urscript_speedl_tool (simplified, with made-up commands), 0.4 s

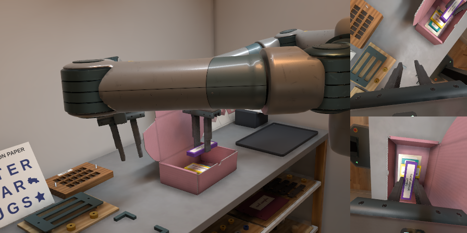R 72 539 1363, 0 100 -1, -75 1 66, 33. L -145 465 1140, 14 98 16, 98 -15 9, 40. Base. Camera 646, -1 30 95, 100 4 0

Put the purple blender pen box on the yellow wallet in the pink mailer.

right: speedl(in_tool([0.009, 0.001, 0.096, 0.00, 0.00, -0.01]), a=5)
right: rq_move(200)
left: speedl(in_tool([-0.001, -0.001, 0.000, 0.00, 0.00, 0.00]), a=5)
left: rq_move(176)
set_base([0.000, 0.000, 0.000])
